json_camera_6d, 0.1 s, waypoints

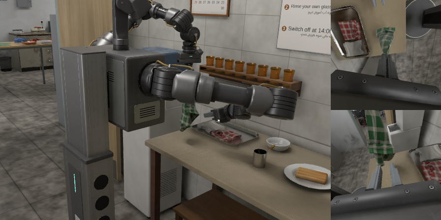R 205 22 1544, -60 11 80, 78 -18 61, 20. L 112 -162 1602, -2 95 31, -95 8 -30, 2. Base. Camera 689, 2 -95 -31
{"right": {"position": [0.205, 0.022, 1.544], "rotation": [-0.206, -0.978, -0.020, 0.777, -0.176, 0.605], "gripper": 0.020}, "left": {"position": [0.112, -0.162, 1.602], "rotation": [0.305, 0.300, -0.904, -0.952, 0.075, -0.297], "gripper": 0.002}, "base": [0.000, 0.000, 0.000]}

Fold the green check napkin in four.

{"right": {"position": [0.204, 0.022, 1.548], "rotation": [-0.207, -0.978, -0.006, 0.780, -0.169, 0.603], "gripper": 0.020}, "left": {"position": [0.111, -0.163, 1.601], "rotation": [0.087, 0.309, -0.947, -0.996, 0.006, -0.090], "gripper": 0.001}, "base": [0.000, 0.000, 0.001]}
